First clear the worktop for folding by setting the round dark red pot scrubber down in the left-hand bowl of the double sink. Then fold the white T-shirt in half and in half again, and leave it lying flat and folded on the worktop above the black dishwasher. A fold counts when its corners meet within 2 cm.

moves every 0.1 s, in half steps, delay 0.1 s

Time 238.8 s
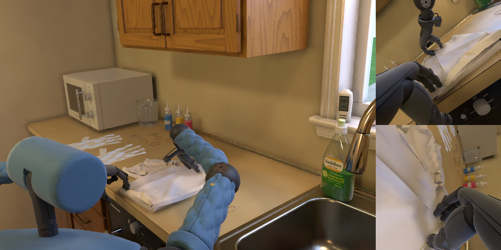C517 R498641568548585520458502591036t517520624i526573625m506573625r487541567e519607467 L432645530524595518425530441055t516489624i527417625m506417625r487460567e327611484

R499468493 Li500501500
R501458489498502501500 Li500501499
R508454475497504508500
R516452460496506514500
R527456443491510521500i500499500
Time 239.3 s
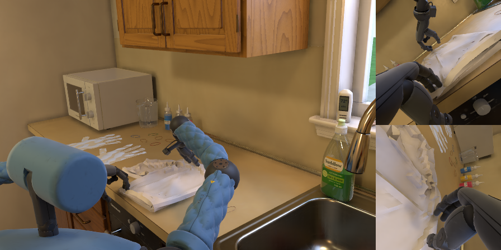C517 R499632566546587518459503591037t517520624i526574625m506573625r487541567e519603466 L432645530524595518425530441055t516489624i527417624m506418625r487460567e327611484

R532458430488514526500e543482471
R535462428487514527500e545484467
R532466433488514526500e541490468
R524476448488510520500
R515482466493506514500
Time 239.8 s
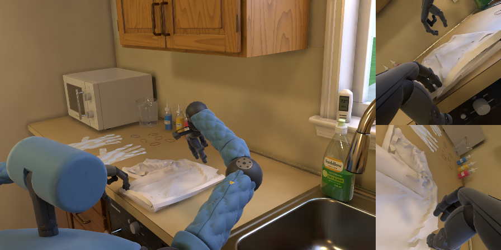C517 R507623549527596505469503595036t517520624i526573625m506573625r487541567e532599456 L432645530524595518425530441055t516489624i527417624m506418625r487460567e327611483

R507490481495504507500 Li500502501
Lm500500499
R499498498500500500500
Li500501500
hold
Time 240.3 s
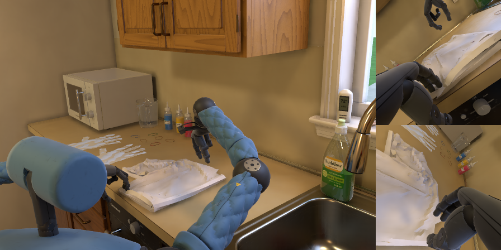C517 R509621544521598501472505596036t517520624i526573625m506573625r487541567e535599454 L432645530524595518425530441055t516489624i527418625m506417624r487460567e327611484

R497498500 Lm500500501
R489504512503498495500
R478510527504494489500
R467520544507492484500
R459526559510488478500
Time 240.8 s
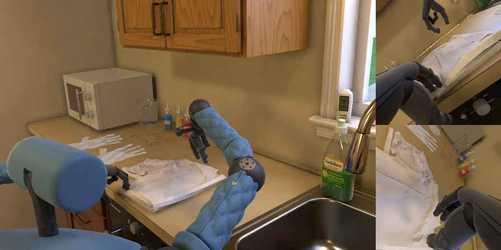C517 R506623549526596504470505595036t517520624i526573625m506573625r487541567e533599456 L432645530524595518425530441055t516489624i527418625m506417625r487460567e327611483

R454528566513486475500
R454530566513488475500
R457532560512490477500
R464534550510490481500
R478534532508492488500
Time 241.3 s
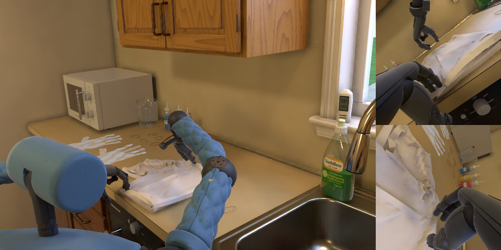C517 R494632568546587518459503591036t517520624i526573625m506573625r487541567e514603468 L432645530524595518425530441055t516489624i527418625m506417625r487460567e327611484

R490534516505496493500
R497530505e491510505 Li500501500
R497524500e495508504
R497512497
R499508496
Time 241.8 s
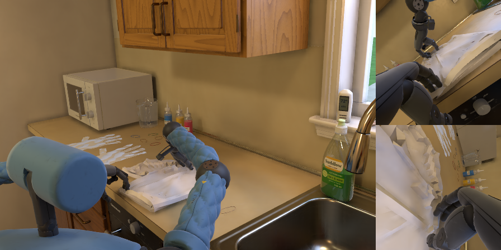C517 R492640571548585520458502591036t517520624i526573625m506573625r487541567e512606470 L432645530524595518425530441055t516489624i527417625m506417625r487460567e327611484

R500502494
R496500493
R494500490
R491498487
R491498487
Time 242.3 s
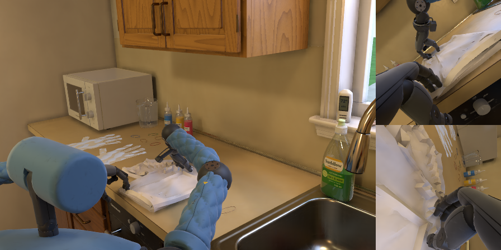C517 R491641569548585520458502591036t517520624i526573625m506573625r487541567e514606469 L432645530524595518425530441055t516489624i527417625m506417625r487460567e327611484

R488498486 Lm500500499
R490498488i500501499
R491498489
R494498490
Lm500500501
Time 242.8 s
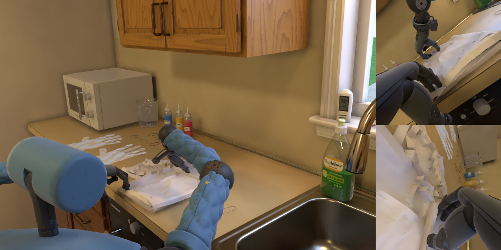C517 R489641567548585520458502591037t517520624i526574624m506573625r487541567e515606469 L432645530524595518425530441055t516489624i527418625m506417624r487460567e327611484

R499496496
hold
Ri500499501
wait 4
R499492496 L499492498
R499486496 L499484498
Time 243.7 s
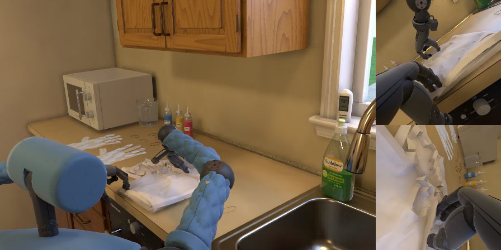C517 R489640567548585520458502591037t517520624i526573625m506573625r487541567e515606468 L432645530524595518425530441055t516489624i527418625m506417625r487460567e327611484

R500476497 L500474497
R502468496 L500466497501500502500i500499500
R503460492500502503500 L499458498i500499500
R507456486498506504500t500498500i500502500m500503500 L497452500501500504500t500503500i500497500m500498500e511474498
R512452477498508507500t500496500i500504500m500504500 L495452504501500507500e514470498
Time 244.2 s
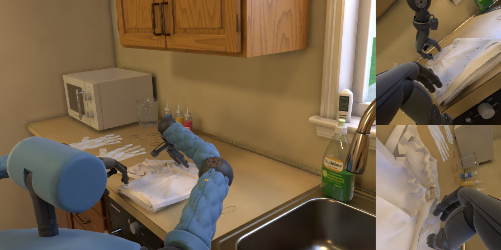C517 R489632566547586519460502591037t517520624i526573625m506573625r487541567e514602468 L431636531522596518424529442056t516489624i527417625m506417625r487460567e328606483

R517450464498512510500t500498500i500502500m500502500 L495452507502500511500i500498500m500498500
R522452452496516514500t500494500i501506500m500506500 L493456511500498516500t500505500i500495500m500495500
R526450444496518517500t500498500i500502500m500502500 L493456516502498517500t501503500i500497500m500497500
R529456436496520517500t500493500i501506500m500506500 L492460518502498517500t501507500i501493500m500493500
R528462431495520515500t500498500i500501500m500501500e540480466 L492464518502498517500t500503500i500497500m500497500
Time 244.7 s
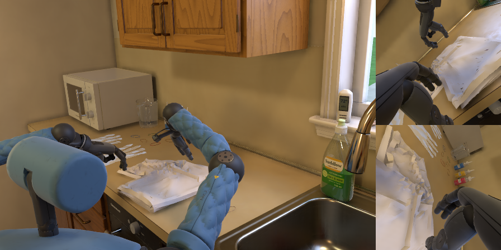C517 R495620553538592510473500596049t517514624i526579625m506580625r487541567e524596461 L429625535509598519422519441067t517495624i527411625m506411625r487460567e334598483

R527472427495518515500t500493500i501506500m500506500 L493470522503498516500t500508500i501493500m500492500
R524478424495518515500t500498500i500502500m500502500 L494474524502500514500t500504500i500497500m500497500
R526484423495518515500t500493500i501507500m500507500 L494480524500500513500t500508500i501492500m500492500
R525486421493516514500t500498500i500502500m500502500 L492480525502498511500t500503500i500496500m500496500
R523486420495516512500t500493500i501507500m500507500 L492480525502498511500t500507499i500495500m500492500
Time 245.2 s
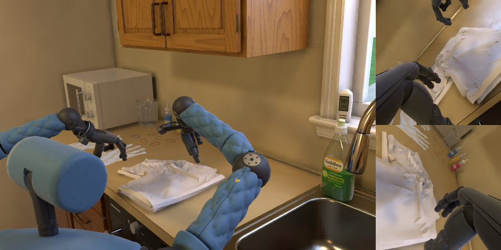C517 R502615532525597501490502599063t516507624i527586625m506586625r487541567e538594449 L426618542496598520420509440087t517505624i528402625m506402625r487460567e342593483

R522486424495514512500t500497500i500503500m500503500e540502458 L494482524502498511500t500504500i500497500m500496500
R521488432496512511500t500492500i501508500m500508500e534500460 L494486521501500510500t500507498i501493499m500492500
R517490440495512510500t500489500i501510500m500511500 L494486518502500509500
R512494456497508508500t501485498i501512499m500516500 L493490514502498506500
R507494471498506504500t501489498i501509499 L495492507501498504500
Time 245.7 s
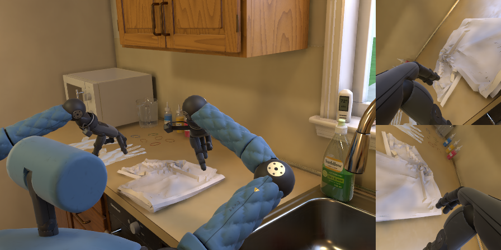C517 R507612515516599496500504600090t516494624i528599625m506600625r487541567e547595439 L425615548487597521420502440096t517512622i529396624m506393625r487460567e349591484

R501494483i501507498 L497494503
Rt500497499
Rm500501500
R499498498
hold
hold
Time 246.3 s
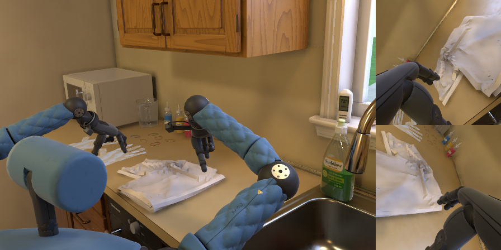C517 R508612513515599495502505600096t517487622i529606623m506607625r487541567e548595438 L425615548486597521421501439096t517512622i529396624m506393625r487460567e350590484

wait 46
R493500511502496496500t500503501i500496501m500496499 L500502494500500497500t500498501i500501500m500503500
R488506529505490490500t500507502i499492502m500497500 L505508490498502494500i500501500
R481512548508482485500t500507502m500495500 L508514488498502491500i500499500
R477516559510478481500t500508501i499493500m500492500 L511518482495500488500i500498499
R475520566512476477500t500506500m500490500e469502540 L514520480495500485500t500498501i500499500e486514502
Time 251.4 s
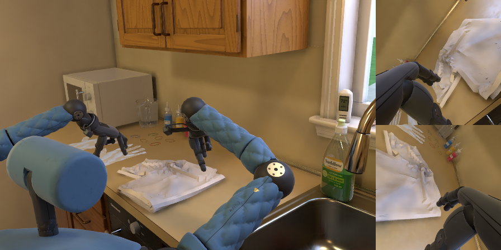C517 R505614522523597501492501600091t517493624i528599625m506602625r487541567e544595443 L427617546491598520420505440096t517511623i529399625m506396625r487460567e347593484

R475520569515476477500t500507500i499494500m500494500e467502539 L514520480495502485500t500491502i500503501m500503500r500500498
R475518569515474477500t500509500i499494500m500495500 L513520478497502487500t500497501i500499500r500500501
R475518569515474477500t500507500i499491500m500493500 L513520478497500487500t500492502i500502500m500504500r500500499
R475520569515474477500t500510500i499489500m500488500 L514522480495500485500t500502500i500499499m500501500r500500501
R475522569513474475500t500506500i499493500m500488500 L516522481495502485500t500501500m500501500
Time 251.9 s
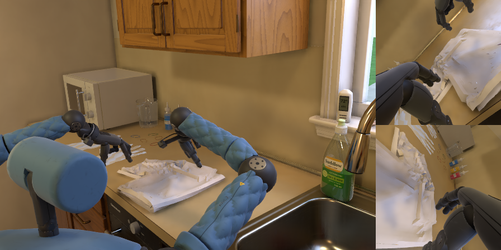C517 R499620542541589519469494595067t517505624i527588625m506590625r487541567e536597453 L431624541504599516421513440086t517503625i528403626m506399625r487460566e342597485

R476522570515476477500t500510500i499495500m500488500 L514522480495502485500t500490502i500502500m500507500r500500498
R476522568513476478500t500510500i500495500m500494500 L514522480495502488500t500499499i500498498m500504499r500500501
R478526564511480482500t500509500i500495500m500495500e464516531 L514522483497500490500t500500499i500497498r500500501
R480532557508486488500t500502500i500495500m500496500 L512520487499500493500i501494498m500499500r500500501
R482538550t500503500i500495500 L511520488i501495497
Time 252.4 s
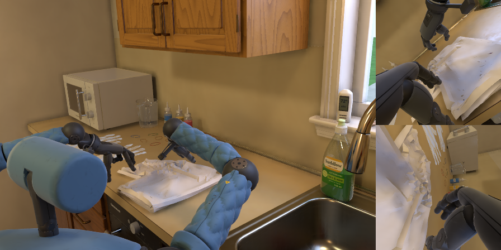C517 R494626560551578537450493586044t517518624i526579625m506577625r487541567e528601460 L436630537514598512422519440079t517501625i528407627m506404624r487460567e339601486

R485542541t500501500i500499500m500499500 L509522489499500498500
R489540528t500511498i500495499m500495499r500500498 L508516493
R493536514t500502500i500499500m500499500r500499500 L503508495t500497501i500497500m500502500
R497530503t500509499i500494500m500495499r500500498 L503504495t501500500i500501500m500501500
R499524498502500499500t500496501i500500501m500502501r500500501 L502504496t500501500
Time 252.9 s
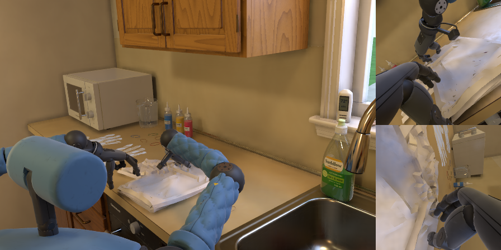C517 R490638570552576539447493585032t517524623i526573624m506572624r487540566e521608466 L438635535516598512422520440083t517502624i528401625m506404625r487460567e339603486

R500514497 Lm500499500
R500508497i500502500 L499500498t500501500
Rm500501500
hold
R502500499i500502500
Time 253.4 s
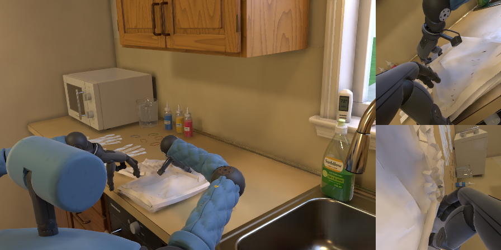C517 R490641570552575540447492584035t517521624i526572625m506573625r487540567e522609466 L438636535516598512422520440083t517504624i528404625m506403625r487460567e340604486

R504500502
R507500502t500499500
R508500503
R511500507500500500500t499498500
R510500505
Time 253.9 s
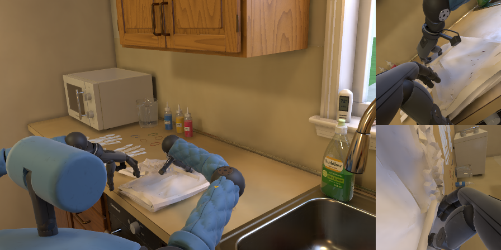C517 R492642571552576540447492584036t517521624i526573624m506573625r487540567e521609466 L438636535516598512422520440083t517504624i528404625m506403625r487460567e340604486

R507500502i500502501
R506500500
hold
Rt500499499i500502500
R503500497
hold
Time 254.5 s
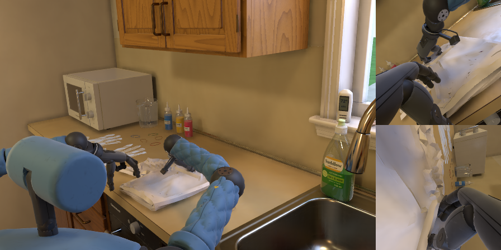C517 R492642572552576540447492584036t516520623i526573625m506573625r487540567e521610466 L438636535516598512422520440083t517504624i528404625m506403625r487460567e340604486

hold
Rt500499501
hold
Rt501499501
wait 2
L500508494
Rt500499500 L499518490
R502500499 L498526491
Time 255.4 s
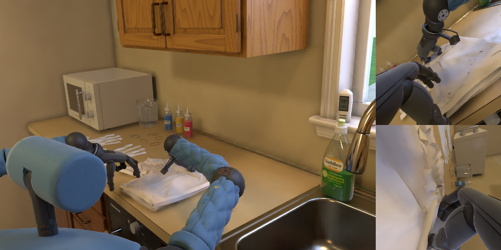C517 R493641572552576540447492584037t517520624i526574625m506573625r487540567e522610466 L438637535516598512422520440083t517504624i528404625m506403625r487460567e339604487

L499526493
L499524493
Ri500501500 L498516494
L496510495
L495504494
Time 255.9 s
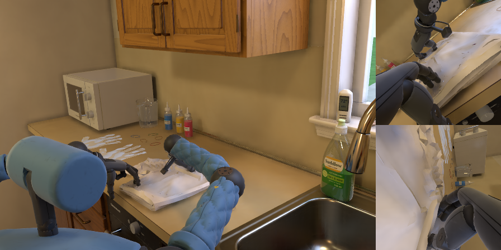C517 R492642572552576540447492584037t517520624i526573624m506573625r487540567e521610466 L438644534516598512422520440083t517504624i528404625m506403625r487460567e338607487

L491500492
Rt499500500 L488498489e492496497
L487498488
Ri500501501 L487498488
L485498489
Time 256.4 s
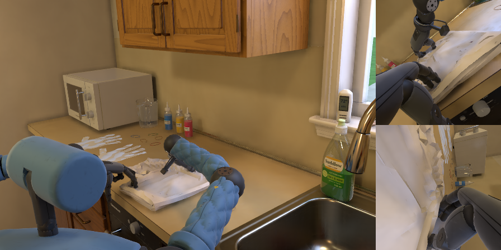C517 R492642572552576540447492584037t517520624i526573624m506573625r487540567e521610466 L435644532516598512422520440084t517504624i528404624m506403625r487460567e335607486

L487498488
L491498489
Rt500499500 L493498492
Lm500501500
hold
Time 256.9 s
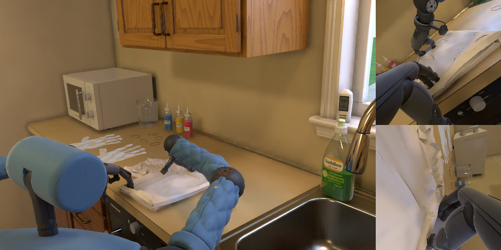C517 R492641572552576540447492584036t516520624i526573625m506573625r487540567e521610466 L432644530516598512422520440084t517504624i528403624m506403625r487460567e331607484

Ri500502500
hold
Li500500501m500501500
Rt501500500i500502500
L500500497
Li500501500m500501500
L497500497
Ri500501500 L496500495
L496500495i500501500
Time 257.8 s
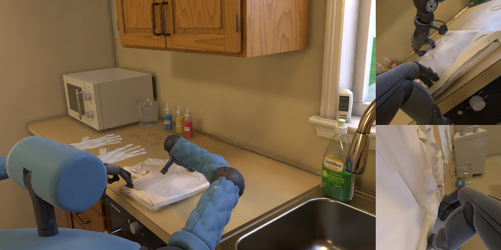C517 R492642572552576540447492584037t517520623i526573625m506573625r487540567e521610466 L432645529516598512422520440084t517504624i528403625m506403624r487460567e331607484

L496500495
L495498497i500502500
L493498495
Li500502500m500502500
L496498495i500502500
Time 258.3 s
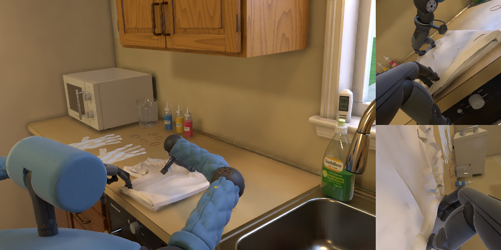C517 R492642572552576540447492584036t517520623i526573625m506573625r487540567e521610466 L431645529516598512422520440084t517504624i528403625m506403624r487460567e330607484

L496498495
Rt500499501 L495498497
L496498495
hold
hold
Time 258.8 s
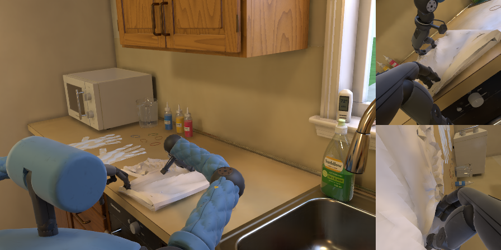C517 R492642572552576540447492584037t517520624i526573625m506573625r487540567e521610466 L430645528516598512422520440084t517504624i528403624m506403624r487460567e329607483

Rt499499500 L499500498
Rt499499499
Li500502501m500501501
L500498497
Rt500499500 L502496499
L502494499
R503498497 L502490499
R503492497 L500484497
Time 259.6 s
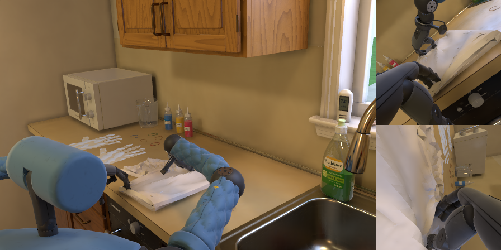C517 R492642572552576540447492584037t516520623i526573624m506573625r487540567e521610466 L430644528516598512422520440083t517504624i528404625m506404625r487460567e329607484

R503484497 L500478497
R500472497 L497468497i500500499m500499500
R500462494 L497460497i500499499m500499499
R504454486e496478498 L496454498
R509450479t501497500i500502500m500503500e505474490 L497452503t500502499i500496500m500497499e507480496
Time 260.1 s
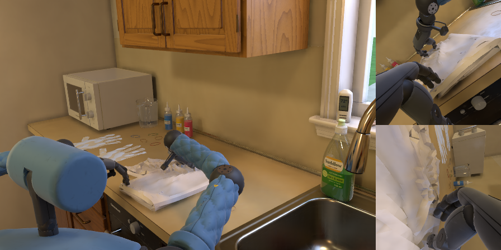C517 R493636572552576540447492584038t516520623i526574625m506573625r487540567e521606466 L430637528516598512422520440083t517504624i528405624m506404625r487460567e330604483

R515448466t501495500i500505500m500506500 L494452508t500502500
R521448453t500498500i500502500m500503500 L492454512t500503500i500497500m500497500
R523448444500502503500t500494500i501506500m500506500 L490458516501500502500t500503500i500498500m500497500
R523452438497506505500t500498500i500502500m500502500 L491460521503500503500i500498500
R522460434494510508500t500493500i501507500m500507500 L493466519502500506500t500502499i500498500m500497500
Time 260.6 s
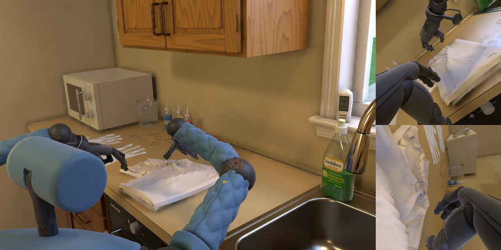C517 R497624562552576540447492585046t517516624i526578625m506578625r487540567e529601460 L428626531516598512422520440091t517507624i528400624m506400624r487460567e331600482

R519468433492514512500t500498500i500501500m500501500 L496472520502500509500t500502499i500498500
R517476433489520518500t500493500i501506500m500506500e522484473 L497478521503498510500m500498500e520496504
R514482433487524522500t500498500i500501500m500502500e519484473 L497484521503498510500i500499500e526486506
R512486434488524523500t500493500i501507500m500507500 L494486521503498513500t500501500i500499500m500499500e531480502
R512486434488524523500t500498500i500502500m500502500 L497486521505498515500
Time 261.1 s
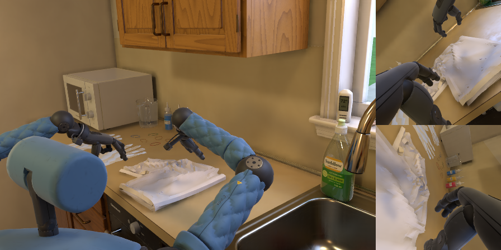C517 R503616542544586524464492593060t517508624i527585625m506585625r487540567e539596449 L426619538507599515421514440096t517510623i529397624m506397624r487460567e338595483

R512486434485526523500t500493500i501507500m500507500 L497488521505498515500t500501500i500499500m500498500
R512486434485526523500t500498500i500502500m500502500 L497486518506500513500m500499500
R512486434487526522500t500493500i501507500m500507500 L497488518506500513500t501502499i500499499m500498500
R513486436487524522500t500497500i500503500m500503500e516492476 L496488520503498513500i500497499m500498500
R512490443488522520500t500492500i501507500m500508500 L496488517503498510500m500498500
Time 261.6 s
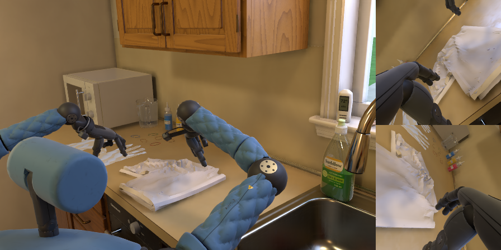C517 R506613524528596505488498599076t517501624i528593625m506593625r487540567e545594442 L425616545493598519420506440096t517511622i529397625m506395624r487460567e346591483

R510490450489518518500t500489499i501510499m500511500 L496490514503500510500
R507492462492514512500t500489498i501511498m500512499 L498492510504500507500t500501500
R503494476495510510500 L498494507502500506500
R500496487 L497496503
Ri500501500m500501500
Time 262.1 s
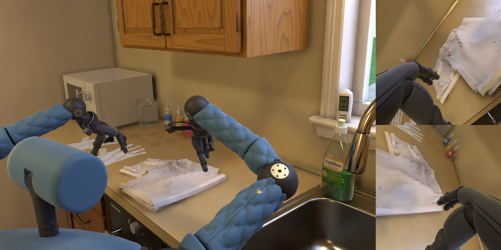C517 R508612514515599495501505600096t516488622i529605623m506606624r487540567e548595437 L424615548486597520420501440096t517513622i529394623m506393624r487460567e350590483

R497496497
hold
hold
hold
hold
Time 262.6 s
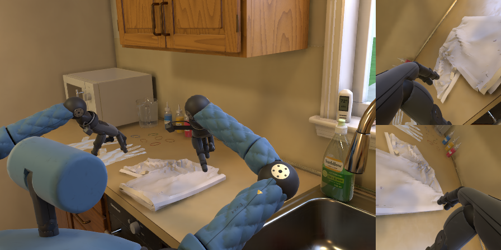C517 R508612513515599495501505600096t516488622i529606623m506607624r487540567e548594437 L424615548486597521420501440096t517513622i529394623m506393624r487460567e350590483

hold
hold
hold
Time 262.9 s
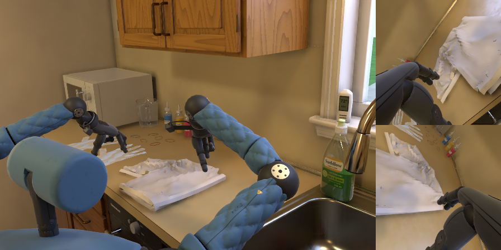C517 R508612514515599495501505600096t516488622i529606623m506607624r487540567e548594437 L424615548486597521420501440096t517513622i529394623m506393624r487460567e350590483

hold
hold
hold
hold
hold
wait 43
done
